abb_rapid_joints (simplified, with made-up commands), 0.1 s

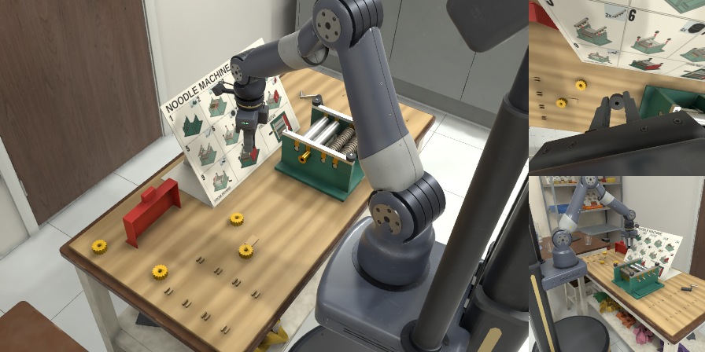R joints 19 37 88 1 55 -38, 491 -143 926, 0 1 -100, 33 -94 -1, 25. Torso joints 505. Base. Camera -36 744 1791, 35 -64 -69, -87 -49 1
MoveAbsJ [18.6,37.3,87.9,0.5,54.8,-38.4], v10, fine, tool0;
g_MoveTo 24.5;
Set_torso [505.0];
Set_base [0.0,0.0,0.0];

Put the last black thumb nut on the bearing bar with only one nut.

MoveAbsJ [25.5,37.3,85.3,0.0,57.7,-40.5], v400, fine, tool0;
g_MoveTo 1.1;
Set_base [0.0,0.2,0.0];
